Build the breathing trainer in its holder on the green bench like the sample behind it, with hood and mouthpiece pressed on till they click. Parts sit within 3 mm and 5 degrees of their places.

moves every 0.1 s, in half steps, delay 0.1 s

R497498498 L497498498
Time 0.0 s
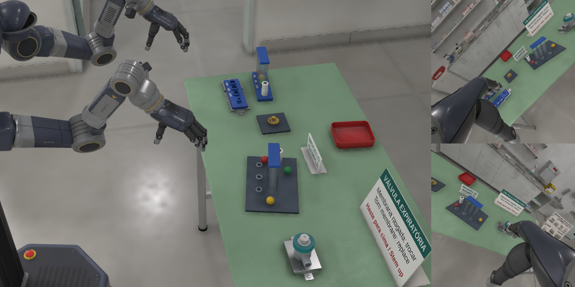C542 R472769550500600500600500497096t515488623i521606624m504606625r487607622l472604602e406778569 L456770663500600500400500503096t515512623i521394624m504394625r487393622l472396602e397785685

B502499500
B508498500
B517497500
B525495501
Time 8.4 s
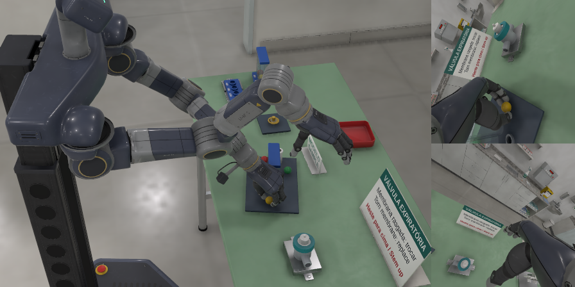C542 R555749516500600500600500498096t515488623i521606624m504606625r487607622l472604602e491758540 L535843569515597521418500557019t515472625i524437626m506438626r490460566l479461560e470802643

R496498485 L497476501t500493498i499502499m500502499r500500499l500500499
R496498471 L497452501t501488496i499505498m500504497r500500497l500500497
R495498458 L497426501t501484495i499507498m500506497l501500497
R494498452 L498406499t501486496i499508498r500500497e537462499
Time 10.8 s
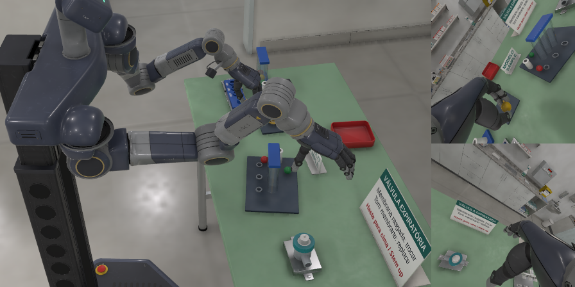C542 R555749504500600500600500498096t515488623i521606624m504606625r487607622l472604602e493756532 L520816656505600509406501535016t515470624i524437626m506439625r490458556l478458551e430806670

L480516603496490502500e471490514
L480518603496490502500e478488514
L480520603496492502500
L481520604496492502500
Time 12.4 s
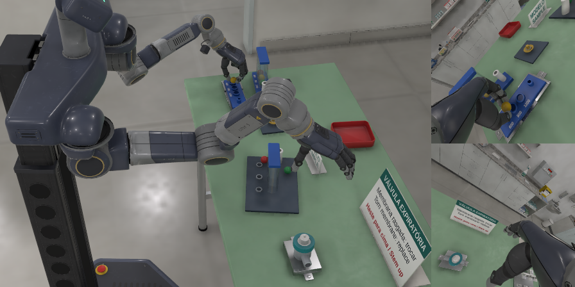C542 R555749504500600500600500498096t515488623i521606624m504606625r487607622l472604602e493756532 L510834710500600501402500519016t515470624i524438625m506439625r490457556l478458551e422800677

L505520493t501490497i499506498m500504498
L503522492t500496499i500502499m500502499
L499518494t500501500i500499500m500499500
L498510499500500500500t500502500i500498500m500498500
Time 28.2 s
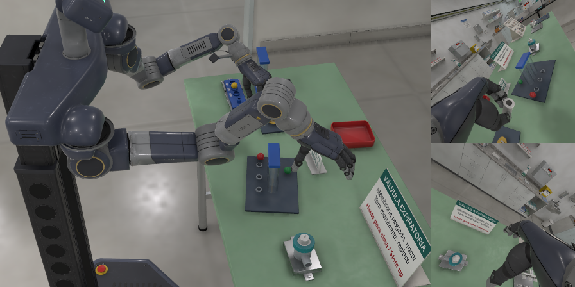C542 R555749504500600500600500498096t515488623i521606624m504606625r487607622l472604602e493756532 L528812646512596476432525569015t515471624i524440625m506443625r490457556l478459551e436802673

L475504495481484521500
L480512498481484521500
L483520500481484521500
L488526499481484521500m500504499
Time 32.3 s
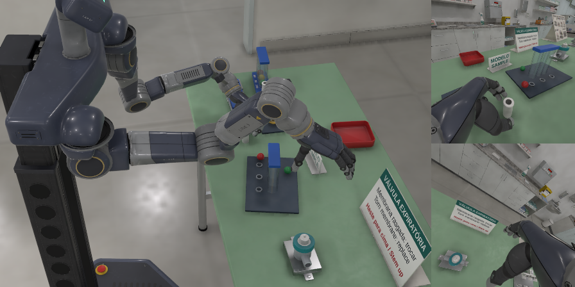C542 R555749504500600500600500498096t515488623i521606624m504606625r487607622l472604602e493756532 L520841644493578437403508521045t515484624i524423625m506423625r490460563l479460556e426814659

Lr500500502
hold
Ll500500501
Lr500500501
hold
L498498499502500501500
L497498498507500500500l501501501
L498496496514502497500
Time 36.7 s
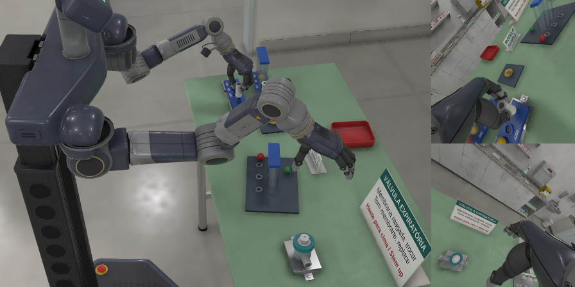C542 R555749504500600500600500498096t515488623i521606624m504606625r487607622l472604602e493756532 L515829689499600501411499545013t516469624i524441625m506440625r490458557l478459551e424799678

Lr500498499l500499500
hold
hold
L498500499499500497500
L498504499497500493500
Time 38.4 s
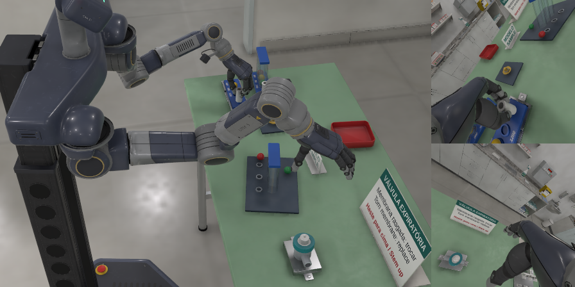C542 R555749504500600500600500498096t515488623i521606624m504606625r487607622l472604602e493756532 L515834690502600500411502545013t516469624i524441625m506440625r490457556l478458551e424802675

L497518501
L497518501
hold
L497504501
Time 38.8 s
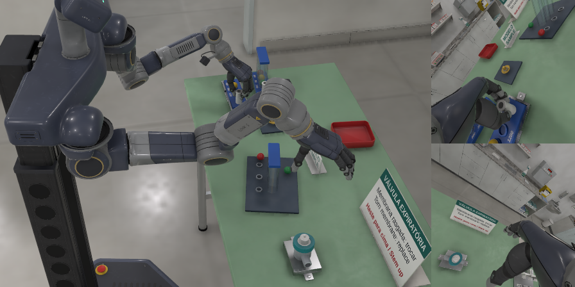C542 R555749503500600500600500498096t515488623i521606624m504606625r487607622l472604602e493756532 L515836689503600500411503545013t516469624i524441625m506441625r490457556l478458551e424803674

L497498501
L497494501
L497490501
L498490499
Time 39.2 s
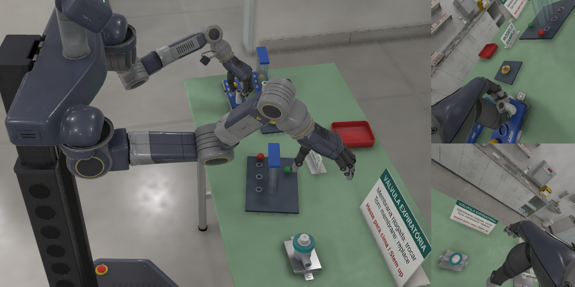C542 R555749504500600500600500498096t515488623i521606624m504606625r487607622l472604602e493756532 L515836690502600500411502545013t516469624i524441625m506441625r490457556l478458551e424803674

hold
hold
hold
L498502499t501485495i498507498
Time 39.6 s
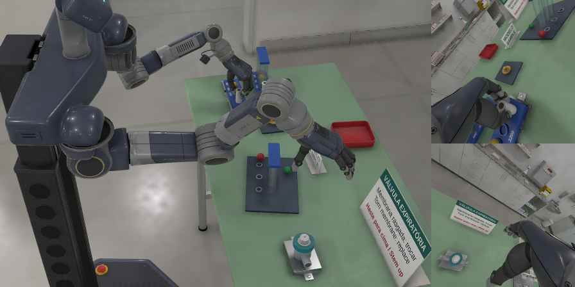C542 R555748504500600500600500498096t515488623i521606624m504606625r487607622l472604602e493756532 L515835690502600500411502545013t516469624i524441625m506440625r490457556l478458551e424802675

L498506499t501488497i499505499m500505498
L498506499t500496499i500502499m500502499
Lt500501500i500500499m500499500
Lt500502500i500498500m500498500
Lt500503500i500497500m500497500
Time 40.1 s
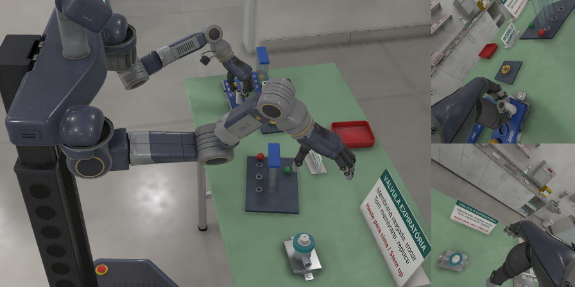C542 R555749504500600500600500498096t515488623i521606624m504606625r487607622l472604602e493756532 L515836690502600500411502545016t516470625i525439625m506439625r490457556l478458551e424803674

Lt500504500i500496500m500496500
Lt500511500i500487500m500488500r500502504l501502503
Lt500509500i499489500m500489500r500501503l500501503
Lr500502506l500502505
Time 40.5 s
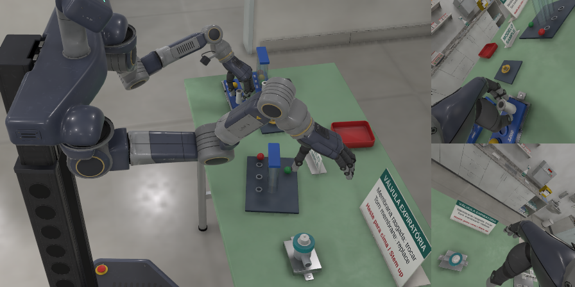C542 R555749504500600500600500498096t515488623i521606624m504606625r487607622l472604602e493756532 L515836690502600500411502545033t516478625i525429626m506430625r490458558l478459553e424803674

Lr500501504l500501503
Lt499500500r500500504
Lr500500502l501500502
L497494498r500500502
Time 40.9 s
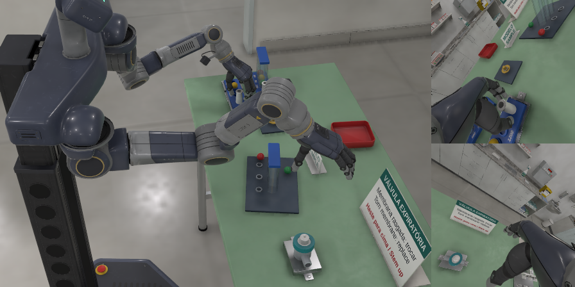C542 R555749504500600500600500498096t515488623i521606624m504606625r487607622l472604602e493756532 L515836690502600500411502545041t515481625i524425625m506426625r490459563l478460556e424803674

L497478498r500500502
L499456494500502500500r500500502l500500502e504482519
L504434483500504500500r500501501e509474526
L508422467500508500500r500501501e517472524
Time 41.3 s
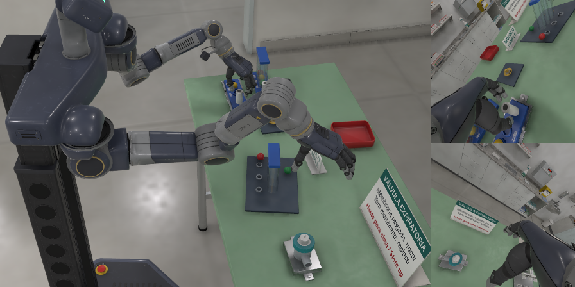C542 R555749504500600500600500498096t515488623i521606624m504606625r487607622l472604602e493756532 L515830689502600500411502546040t515481625i524425625m506426625r490459566l479461559e424801676

L521428442500514500500e531474519
L531444420500520500500e541478514
L538464407500524500500e549484507
L538480403500526500500e552488502
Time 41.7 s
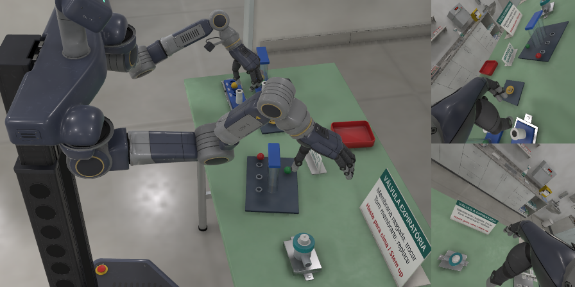C542 R555749504500600500600500498096t515488623i521606624m504606625r487607622l472604602e493756532 L521816675502600500418502557040t515481625i524425625m506426625r490460566l478460560e429796680

L538486400500526500500e556488497
L538488403500526500500e561486493
L538492403500526500500e564484488
L537494401500528500500e565486484
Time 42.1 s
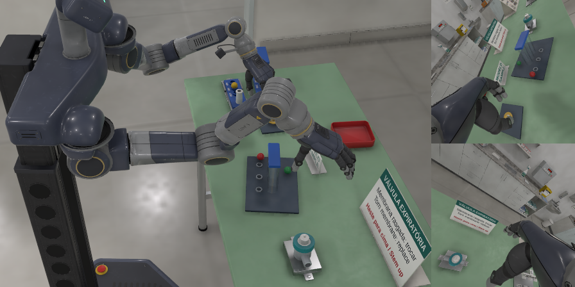C542 R555748504500600500600500498096t515488623i521606624m504606625r487607622l472604602e493756532 L530813654501600500431501572040t515481625i524425625m506426625r490460566l478460560e441793680

L534492402500528500500e567484481
L535490405500526500500e568480479
L537490404500526500500e571476471
L538490403500526500500e574474464
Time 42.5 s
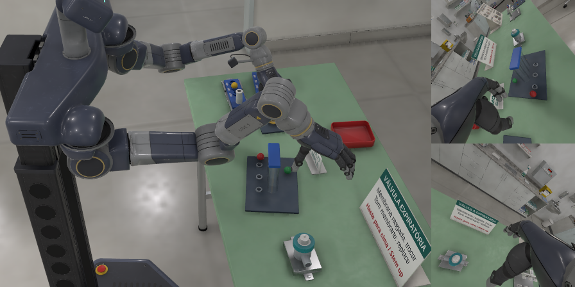C542 R555749504500600500600500498096t515488623i521606624m504606625r487607622l472604602e493756532 L538812633500600500447500585040t515481625i524425625m506426625r490460566l478460560e455789676

L540492401498526499500e574474456
L538496400498526499500e571476450
L534514409501524498500e562482446
L531534424501520498500e549490447
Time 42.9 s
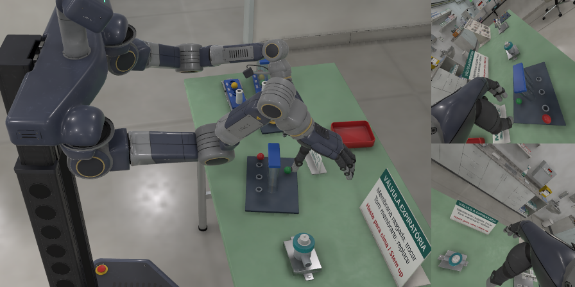C542 R555749504500600500600500498096t515488623i521606624m504606625r487607622l472604602e493756533 L547811611500600499465501594040t515481625i524425625m506426625r490460566l478460560e471783667

L521556449500514500500
L511568471500508500500
L502564487
L498548496
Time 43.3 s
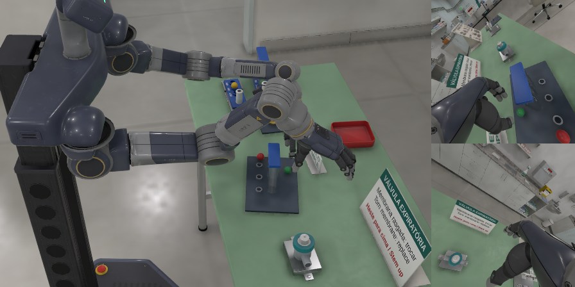C542 R555749504500600500600500498096t515488623i521606624m504606625r487607622l472604602e493756533 L552824601499600500474500597040t515481625i524425625m506426625r490460566l478460560e478784658

L496524499
hold
hold
L497516501
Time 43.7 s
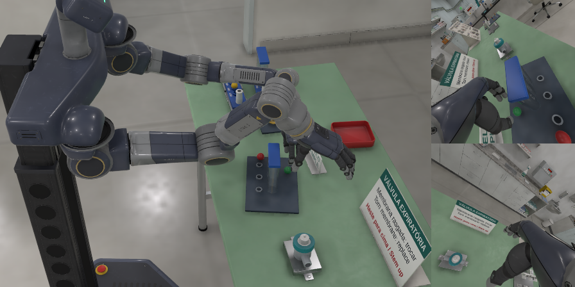C542 R555749504500600500600500498096t515488623i521606624m504606625r487607622l472604602e493756533 L552829601500600500474500597040t515481625i524425625m506426625r490460566l478460560e477787656

L497534501498502499500
L496546499
L496548499501500498500t500495500i500504500m500505500
L496542499t500494500i500505500
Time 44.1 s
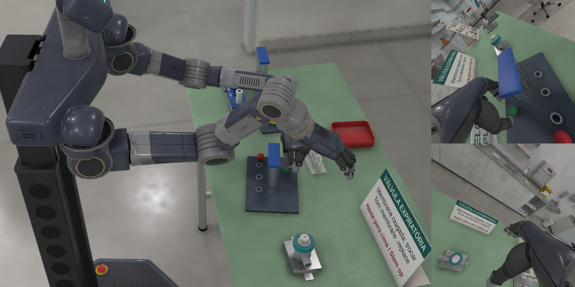C542 R555749504500600500600500498096t515488623i521606624m504606625r487607622l472604602e493756532 L551837601500600499475501597040t515481625i524425625m506426625r490460566l478460560e476789655

L497532498i500505500m500505500e500504493
L498518499t500495500i500505500m500505500
L500508500t500496500i500505500m500505500
L498502499t500495500i500505500m500505500
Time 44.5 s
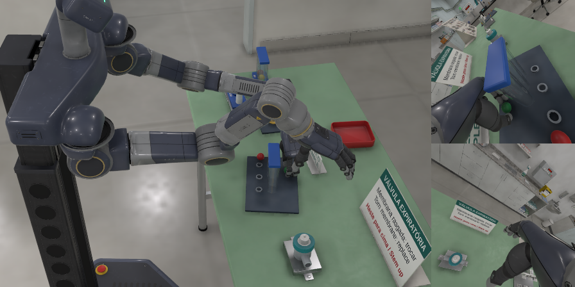C542 R555749504500600500600500498096t515488623i521606624m504606625r487607622l472604602e493756533 L551843601500600500474500597026t515474625i524432626m506433626r490460566l478460560e475791654

Lt500495500i500505500m500505500
Lt500495500i500505500m500506500
Lt500499500i500501500m500501500
Lt501493498i499503499m500502498r500500499
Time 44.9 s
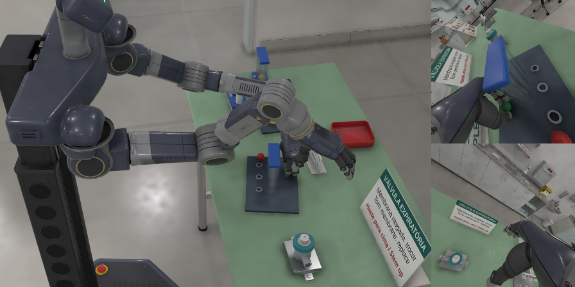C542 R555749504500600500600500498096t515488623i521606624m504606625r487607622l472604602e493756533 L551843601501600500474500597019t515471625i524437626m507438626r490460566l478460560e475792654

Lt501487496i499505498m500504497r500500497l500500498
L497498501t502484495i499507498m499507497l501500497
Lr500500497
L497500501t501486496i499508498r500500497l501499498
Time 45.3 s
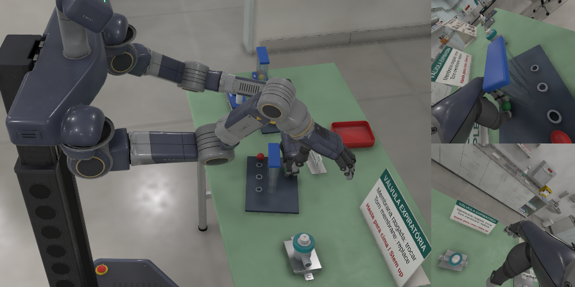C542 R555749504500600500600500498096t515488623i521606624m504606625r487607622l472604602e493756533 L551843601501600500474500597017t515469624i524436626m506438625r490460563l479460557e475792654

L497500501i499509497r500500497l501500498
Lr500500497l500500498
hold
L497486501r500499497l500500498
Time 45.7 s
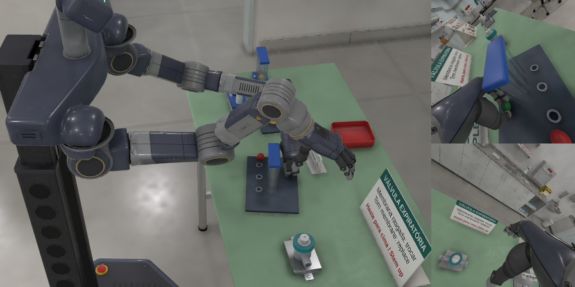C542 R555749504500600500600500498096t515488623i521606624m504606625r487607622l472604602e493756533 L551843601501600500474500597016t515469624i524437625m506438625r490460560l479460555e475792654

L497466501
L497442501l500499498
L496420499r499499498l500499498
L497404498e516464516
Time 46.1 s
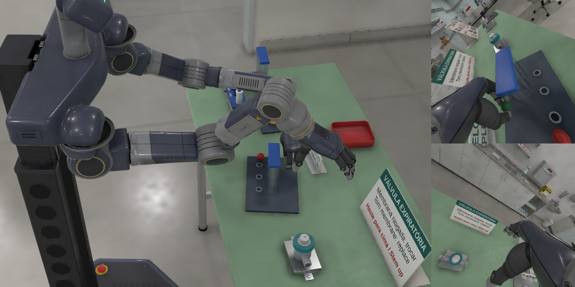C542 R555749504500600500600500498096t515488623i521606624m504606625r487607622l472604602e493756533 L551835602501600500474500597016t515469624i524437625m506438625r490459557l479459552e475790655

L498396499e520456516
L493398510499496502500r500498499l500499499e515456520
L487400525499490502500
L479416548500484500500
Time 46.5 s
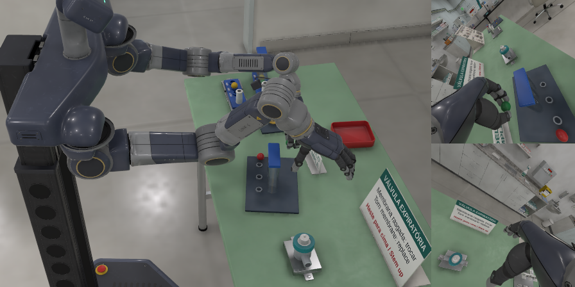C542 R555749504500600500600500498096t515488623i521606624m504606625r487607622l472604602e493756532 L550812603500600500472500596016t515469624i524437625m506438625r490458556l478458551e478782660

L468440575500478500500
L463468591500472500500
L462494597500470500500e437518552
L462510597499468502500e432522545
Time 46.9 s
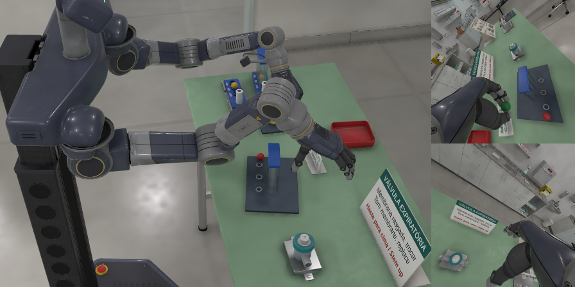C542 R555749504500600500600500498096t515488623i521606624m504606625r487607622l472604602e493756532 L544802620501600500455501589016t515469624i524437625m506438625r490457556l478458551e471780670

L460514596499468502500
L458514595502470501500
L458516595502470501500
L460516596500468500500
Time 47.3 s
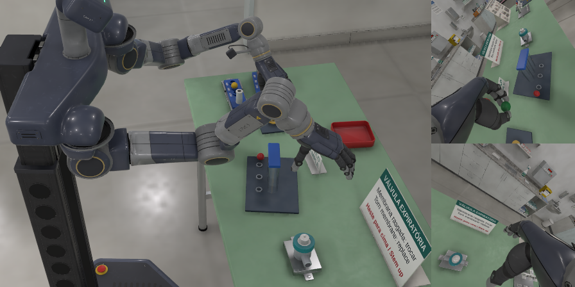C542 R555749504500600500600500498096t515488623i521606624m504606625r487607622l472604602e493756532 L535805642501600500435501576016t515469624i524437625m506438625r490457556l478458551e455786678

L460516596500468500500e435518516
L461514595502470501500e439510514
L461512595502470501500e447510507
L464512594500468500500e451510505
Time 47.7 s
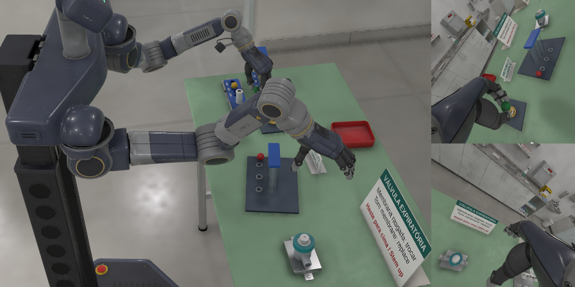C542 R555748504500600500600500498096t515488623i521606624m504606625r487607622l472604602e493756532 L527808663501600500419501558016t515469624i524437625m506438625r490457556l478458551e440791682

L464510594500468500500
L461512595502470501500
L462520593502470501500
L464532587500472500500
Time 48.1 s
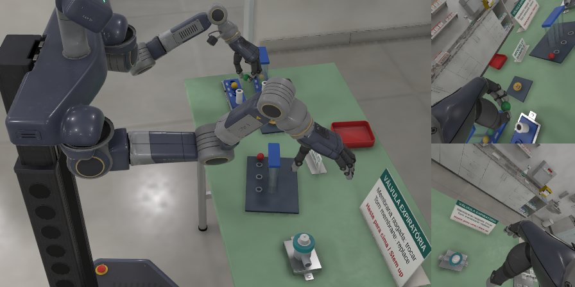C542 R555749504500600500600500498096t515488623i521606624m504606625r487607622l472604602e493756532 L519812685501600500407501538016t515469624i524437625m506438625r490457556l478458551e429794682

L468548575500476500500
L473564557502480501500e473520483
L481572538503488499500e479522481
L488566521503494499500e489522480
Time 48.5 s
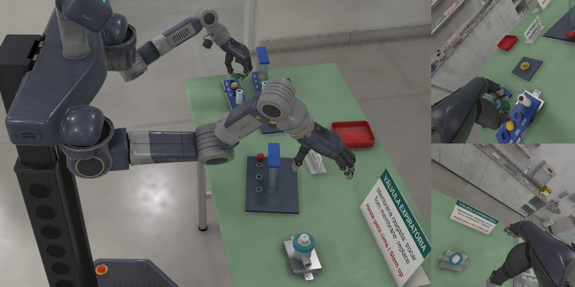C542 R555748504500600500600500498096t515488623i521606624m504606625r487607622l472604602e493756532 L513824700500600500402500521016t515469624i524437625m506438625r490457556l478458551e422798679

L493554507
L496534499
hold
L498500499
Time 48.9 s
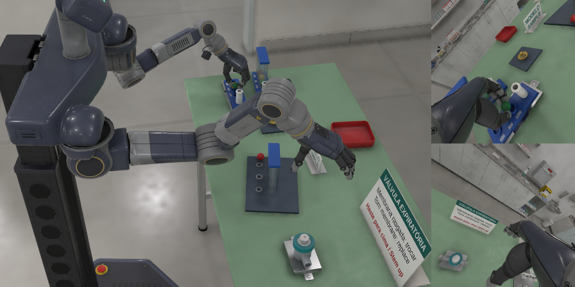C542 R555749504500600500600500498096t515488623i521606624m504606625r487607622l472604602e493756532 L512834702500600501402500520016t515469624i524437625m506438625r490457556l478458551e420802675

hold
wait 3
L498496496
hold
hold
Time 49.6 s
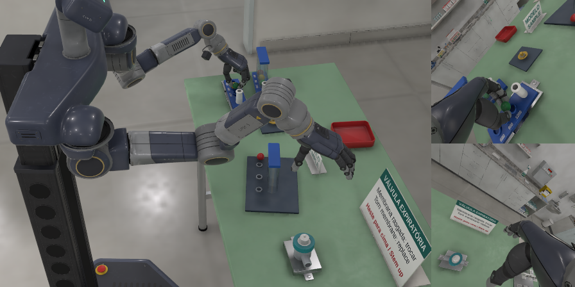C542 R555749504500600500600500498096t515488623i521606624m504606625r487607622l472604602e493756532 L512834702501600501402500520016t515469624i524437625m506438625r490457556l478458551e420802675

Li498509497m501506498
hold
L499500497
L501510498
L502518497t501489497i498507498m500504499
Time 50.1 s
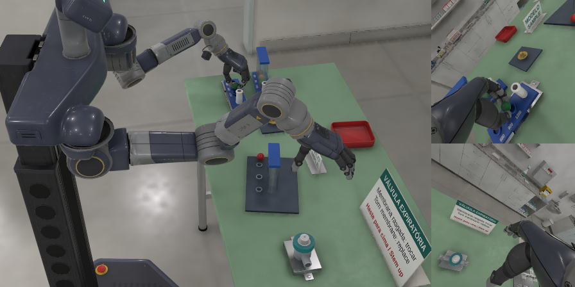C542 R555749504500600500600500498096t515488623i521606624m504606625r487607622l472604602e493756532 L512834702500600501402500520016t515469624i524437625m507438625r490457556l478458551e420802675

L501520496t500496499i499502499m500502499
L498518496t500501500i500499500m500499500
L497512498t500502500i500498500m500498500
L498506499t500503500i500497500m500497500
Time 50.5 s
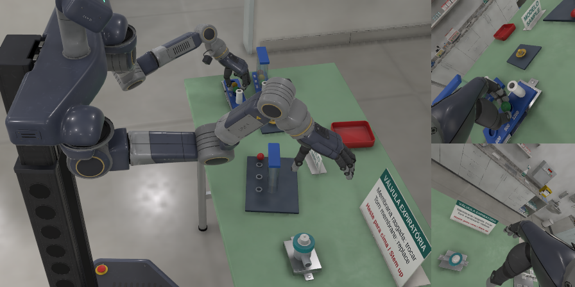C542 R555749504500600500600500498096t515488623i521606624m504606625r487607622l472604602e493756532 L512838701500600501402500520018t515470624i524437625m507437625r490457556l478458551e421803674

Lt500504500i500496500m500496500
Lt500510500i500491500m500490500r500502504l500502504
Lt500508500l500501503
Lr500502507l501502506
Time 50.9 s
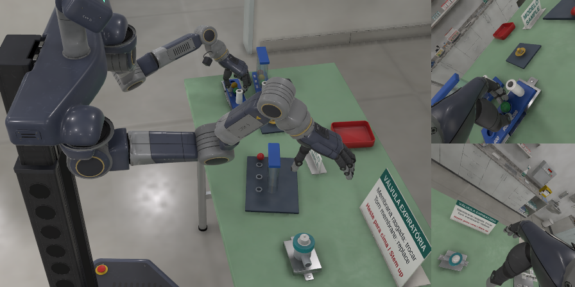C542 R555749504500600500600500498096t515488623i521606624m504606625r487607622l472604602e493756532 L512840702500600501402500520030t514476625i524431625m507431625r490458556l478459552e421804673

Ll501500503
L498490499r500500504l500500503
L499470497r500500502l500500502
L499448497r500500502
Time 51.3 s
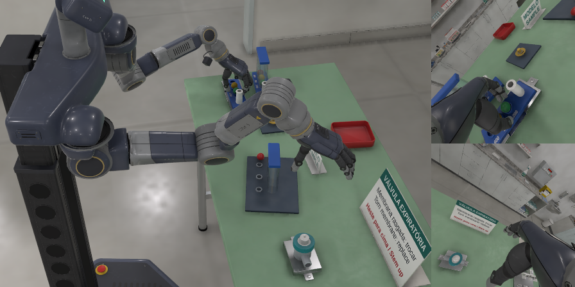C542 R555749504500600500600500498096t515488623i521606624m504606625r487607622l472604602e493756532 L512840701500600501402500520040t514481625i524426625m507426625r490460563l478460557e421803673

L499426497r500500502e503472527
L503422482l501500501e505472525
L510440451e508488510
L517464419e511506495
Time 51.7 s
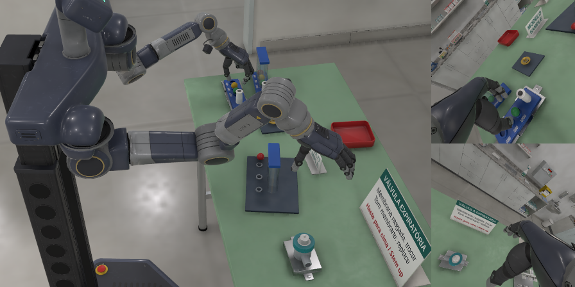C542 R555748504500600500600500498096t515488623i521606624m504606625r487607622l472604602e493756532 L513825700501600501402500520040t514481625i524426625m507426625r490460566l478460559e421799678

L520488404l500501501e510518485
L521502400e514522480
L520506397497500501500e516522477
L519506399e518520478
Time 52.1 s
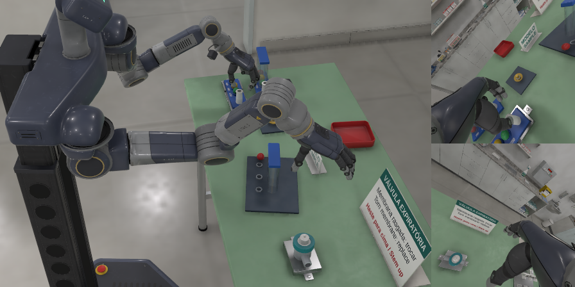C542 R555749504500600500600500498096t515488623i521606624m504606625r487607622l472604602e493756532 L517821684500600501402500520040t514481625i524426625m507426625r490459566l479461560e423802675

L520508402e522518479
L521510400e525516481
L521512400e528514481
L521512403e531512480
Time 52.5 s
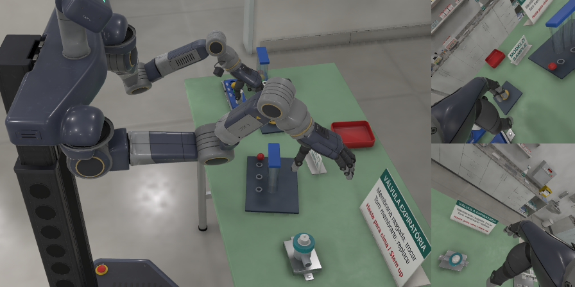C542 R555749504500600500600500498096t515488623i521606624m504606625r487607622l472604602e493756532 L522824659500600500402500519040t514481625i524426625m507426625r490459566l479461560e428806670

L521512400e536510479
L522512398e541508480
L522510398e545504480
L521510403e548502480
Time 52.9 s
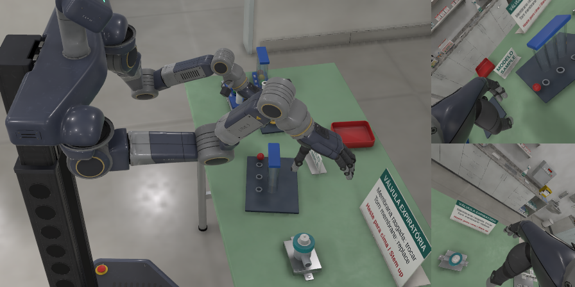C542 R555749504500600500600500498096t515488623i521606624m504606625r487607622l472604602e493756532 L528827638500600500402500519040t514481625i524426625m507426625r490459566l479461560e435808666

L518510410e548500480
L515508423498498499500e543498481
L511504442
L505502462
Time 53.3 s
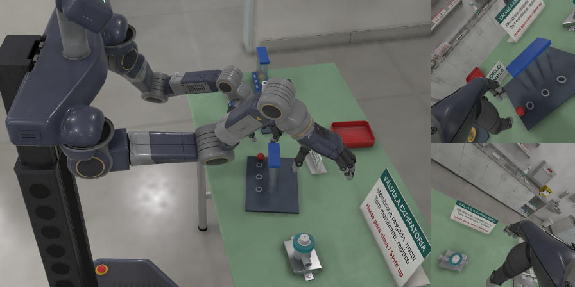C542 R555749504500600500600500498096t515488623i521606624m504606625r487607622l472604602e493756532 L532829618500600500402500519040t514481625i524426625m507426625r490459566l479461560e445808662

L500500483
L498498496
hold
hold
hold
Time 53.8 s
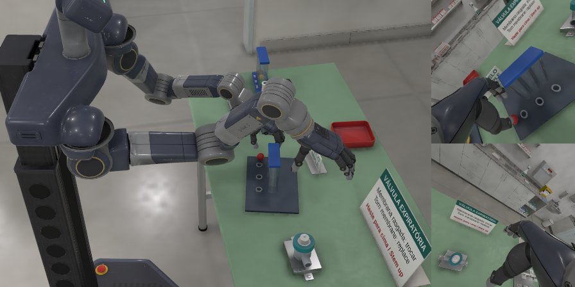C542 R555749504500600500600500498096t515488623i521606624m504606625r487607622l472604602e493756532 L533829613500600499402500519040t514481625i524426625m507426625r490459566l479461560e448808660

hold
L497500501
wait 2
L492500509
L487500518
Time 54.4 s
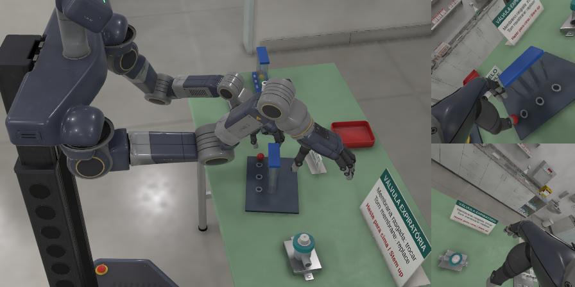C542 R555749504500600500600500498096t515488623i521606624m504606625r487607622l472604602e493756532 L533830613500600499402501519040t514481625i524426625m507426625r490459566l479461560e447808660

L485498519
L487498515
L493498507
L496498502
